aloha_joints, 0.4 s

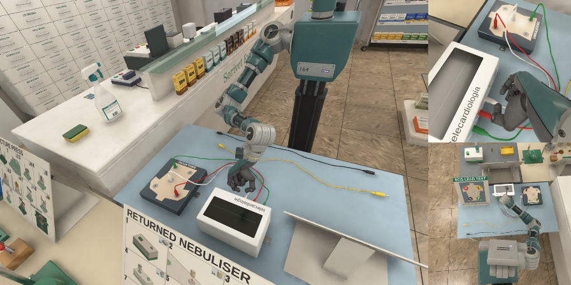R joints 43 23 -50 96 24 -104 145, 588 -73 58, 38 40 -84, 2 -91 -42, 11, tips 18 29 106, 17 66 108, 7 43 74, -10 40 66, -22 39 60. Torso joints 708. Base. Camera 965 116 669, -61 -45 -66, -51 85 -12
[0.751, 0.399, -0.878, 1.668, 0.413, -1.810, 2.532, 0.11, 0.018, 0.029, 0.106, 0.017, 0.066, 0.108, 0.007, 0.043, 0.074, -0.010, 0.040, 0.066, -0.022, 0.039, 0.060, 0.708, 0.000, 0.000, 0.000]

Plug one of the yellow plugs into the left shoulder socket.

[0.754, 0.423, -0.881, 1.706, 0.429, -1.843, 2.504, 0.13, 0.018, 0.028, 0.107, 0.017, 0.067, 0.108, 0.007, 0.044, 0.074, -0.010, 0.040, 0.066, -0.021, 0.039, 0.060, 0.708, 0.000, 0.000, 0.000]
